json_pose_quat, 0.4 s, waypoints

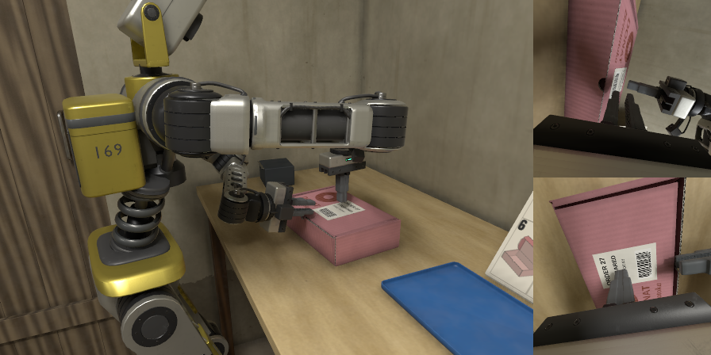R 465 -60 108, 0 0 -100, -100 3 0, 0. L 364 -57 104, 97 3 -24, 24 -2 97, 12. Base. Camera -119 -773 477, 43 84 -32, 88 -47 -5
{"right": {"position": [0.465, -0.060, 0.108], "rotation": [0.001, 0.696, -0.718, -0.002], "gripper": 0.000}, "left": {"position": [0.364, -0.057, 0.104], "rotation": [0.424, 0.556, 0.559, 0.446], "gripper": 0.012}, "base": [0.000, 0.000, 0.000]}

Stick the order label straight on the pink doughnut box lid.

{"right": {"position": [0.460, -0.060, 0.099]}, "left": {"position": [0.367, 0.004, 0.125], "rotation": [0.447, 0.587, 0.529, 0.419], "gripper": 0.033}}
